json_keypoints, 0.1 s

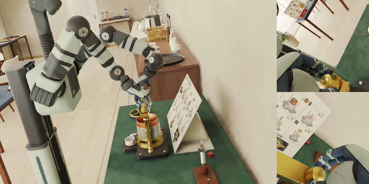R 454 -98 262, 0 1 -100, 93 -36 0, 23, tips 13 20 105, 21 55 106, 5 57 106, -9 36 47. L 455 102 260, -1 0 -100, 94 -33 0, 23, tips 14 -20 105, 20 -55 106, 5 -57 106, -9 -37 47. Base. Camera 517 -1233 759, -6 94 -34, 99 1 -15
{"right": {"points": [453.6, -99.5, 382.3, 434.0, -90.8, 262.3, 474.3, -106.2, 262.3], "thumb": [13.5, 20.0, 104.6], "index": [21.2, 54.9, 105.5], "middle": [4.7, 56.7, 105.6], "ring": [-8.8, 36.0, 46.9]}, "left": {"points": [455.2, 102.6, 380.0, 474.8, 95.1, 259.9, 434.3, 109.3, 260.1], "thumb": [13.6, -20.2, 104.5], "index": [20.3, -54.6, 106.2], "middle": [5.3, -56.7, 105.9], "ring": [-8.5, -36.6, 47.1]}, "base": [0.0, 0.0, 0.000]}

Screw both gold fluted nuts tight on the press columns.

{"right": {"points": [453.5, -101.4, 381.2, 432.4, -97.0, 261.2, 474.0, -105.6, 261.2], "thumb": [12.6, 20.5, 104.3], "index": [20.3, 55.1, 105.4], "middle": [4.5, 57.0, 105.2], "ring": [-8.8, 36.0, 46.8]}, "left": {"points": [453.8, 100.2, 379.9, 474.9, 96.1, 259.9, 432.7, 103.6, 259.9], "thumb": [12.9, -20.1, 104.5], "index": [20.0, -54.1, 106.0], "middle": [5.3, -57.4, 105.6], "ring": [-8.5, -36.7, 47.1]}, "base": [0.1, 0.0, 0.000]}
